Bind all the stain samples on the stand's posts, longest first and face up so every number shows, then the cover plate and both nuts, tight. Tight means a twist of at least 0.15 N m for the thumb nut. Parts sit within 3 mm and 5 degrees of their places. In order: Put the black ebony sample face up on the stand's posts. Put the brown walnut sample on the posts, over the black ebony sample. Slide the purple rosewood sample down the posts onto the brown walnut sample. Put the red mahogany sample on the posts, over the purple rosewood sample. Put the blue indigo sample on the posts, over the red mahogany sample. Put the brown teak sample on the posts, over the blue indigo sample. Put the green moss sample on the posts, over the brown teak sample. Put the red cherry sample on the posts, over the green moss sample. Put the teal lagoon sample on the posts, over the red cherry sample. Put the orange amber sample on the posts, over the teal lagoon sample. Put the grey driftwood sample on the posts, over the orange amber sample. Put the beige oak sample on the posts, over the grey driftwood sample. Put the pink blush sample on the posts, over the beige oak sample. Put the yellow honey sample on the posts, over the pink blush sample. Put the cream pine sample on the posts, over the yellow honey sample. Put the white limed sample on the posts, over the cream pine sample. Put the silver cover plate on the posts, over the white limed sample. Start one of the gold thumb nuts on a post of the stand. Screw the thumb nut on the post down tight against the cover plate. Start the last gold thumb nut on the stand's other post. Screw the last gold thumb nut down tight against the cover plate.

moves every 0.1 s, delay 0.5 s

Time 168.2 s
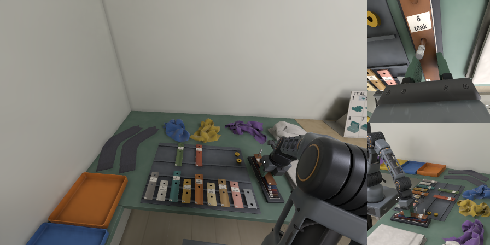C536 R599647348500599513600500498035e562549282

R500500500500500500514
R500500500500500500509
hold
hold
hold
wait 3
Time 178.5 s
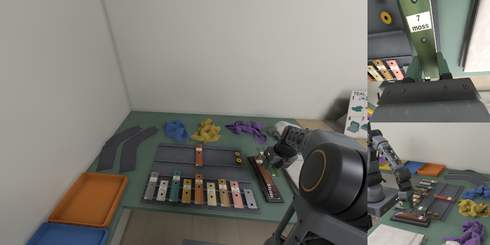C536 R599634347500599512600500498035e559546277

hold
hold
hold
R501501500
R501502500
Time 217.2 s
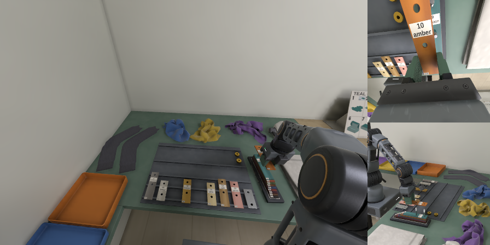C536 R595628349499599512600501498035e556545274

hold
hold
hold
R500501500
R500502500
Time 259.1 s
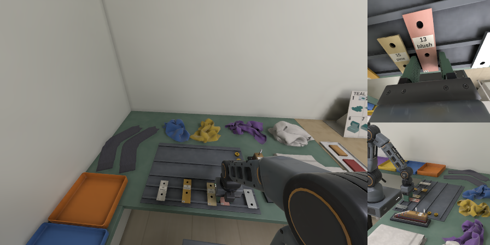C536 R544655323500600500600500493044e545542265

R500500500500500500492
hold
hold
hold
hold
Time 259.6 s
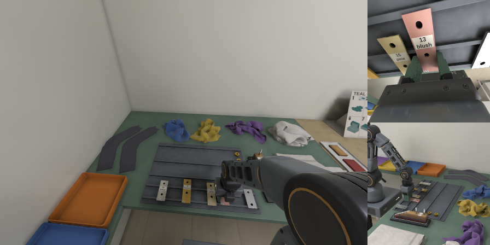C536 R544655323500600500600500493036e545542265

R500495500
R500489500
R500482500
R499477500
R499469501
R502463502
R511461506499499500500
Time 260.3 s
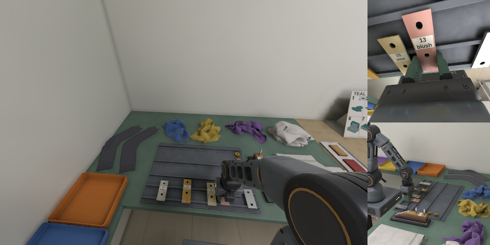C536 R544654323500600500600500493035e545542265

R521464512499498500500
R531475519
R538487523500499500500
R542497524
R543501523501499499500
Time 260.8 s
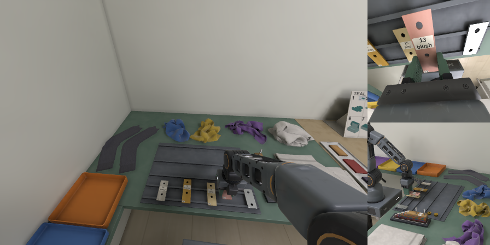C536 R544640323500600501600500493035e546542253

R545502525501498499500
R546501527
R546501527500499499500
R545501526500499499500
R541501524
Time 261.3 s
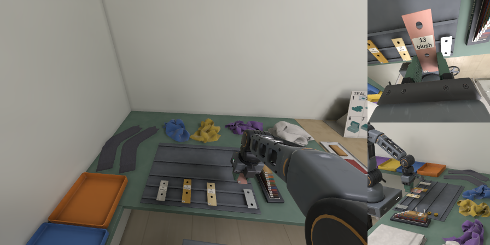C536 R560628333499600500600501495035e546542258

R537502521
R530502517
R524504513
R516506508
R509508504
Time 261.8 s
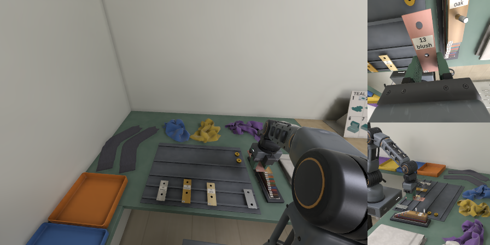C536 R584628346499600500600501497035e554545275

R503507501
R501505501
R500502500500499500500
R500501500
hold
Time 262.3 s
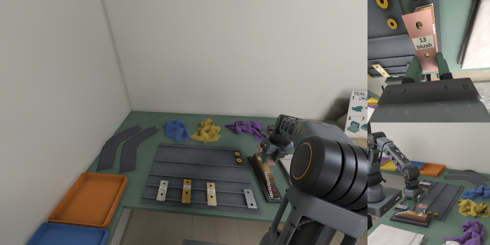C536 R598630354499600500600501498035e561549284

hold
R500501500
R501502499
R501503499
R500504499
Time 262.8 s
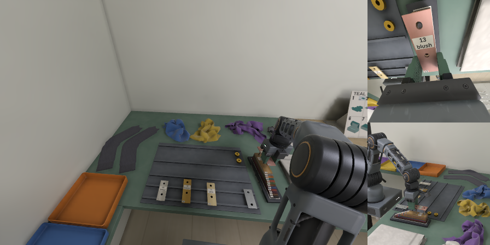C536 R599632354500600500600500499035e562550285

R499505500
R500507499
R500506500
R500506500
R500506500
R500505500
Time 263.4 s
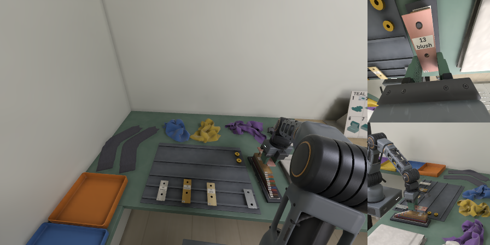C536 R599633354500600501600500499035e562550286

R500504500
R500503500
hold
hold
hold
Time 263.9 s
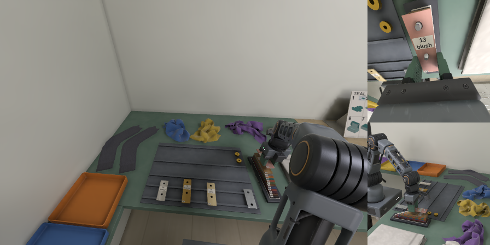C536 R599636354500600500600500498035e563550287

R500501500
hold
R500502499
hold
hold
hold
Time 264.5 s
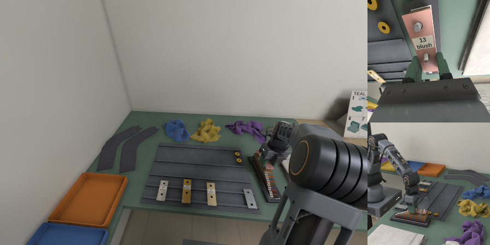C536 R599638354500600500600500498035e563551287

R500502500
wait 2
R500502501
R500502500
R500503500
R500503499
R500504499
hold
R500505500
hold
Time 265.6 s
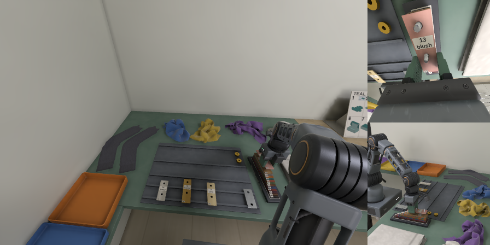C536 R599638354500600501600500498035e563551287

hold
R500503500
R500501500
R499500500
hold
R499499500
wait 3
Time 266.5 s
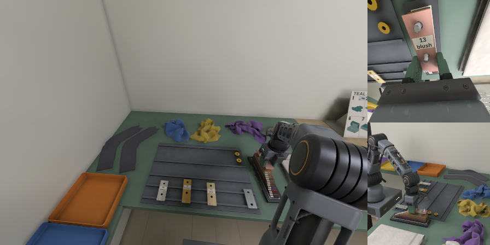C536 R599638354500600501600500498035e563551287

R501501501
hold
hold
R500501499
hold
hold
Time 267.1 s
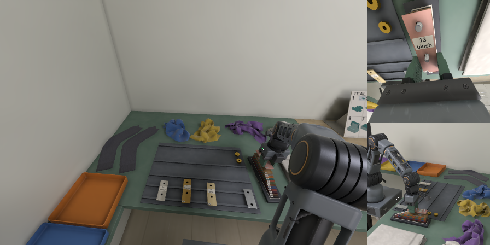C536 R599638354500600500600500499035e563551287

R500500501
hold
hold
R499501501
hold
R498500500
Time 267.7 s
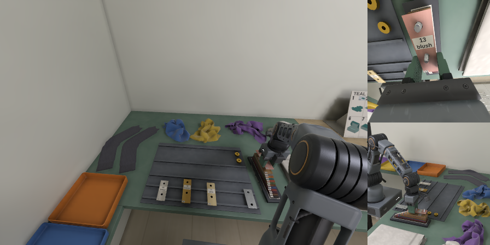C536 R599638354500600500600500498035e563551287

R499500500
R500500499
hold
R501500499
hold
R501501501
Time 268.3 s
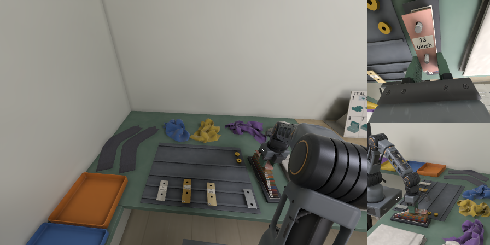C536 R599638354500600500600500498035e563551287

hold
hold
hold
R500502500
R499504500
R499506500
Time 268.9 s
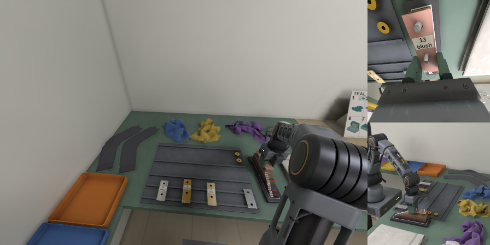C536 R599638354500600500600500498035e563551287

R500506500
R500506500
R500504500
R500502500
hold
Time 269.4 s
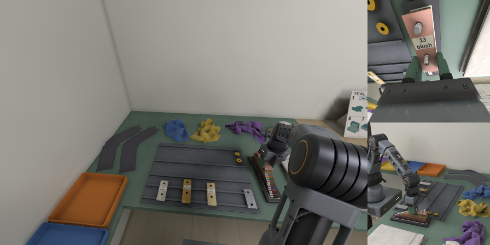C536 R599640354500600500600500498035e563551288

hold
R500500500500500500514
R500500500500500500509
hold
hold
hold
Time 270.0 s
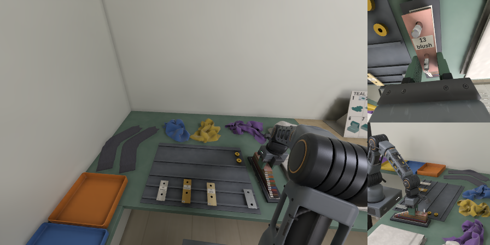C536 R599642354500600500600500498035e564552289

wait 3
R500494500
R500486500
R501478500
R498474500
R487477496
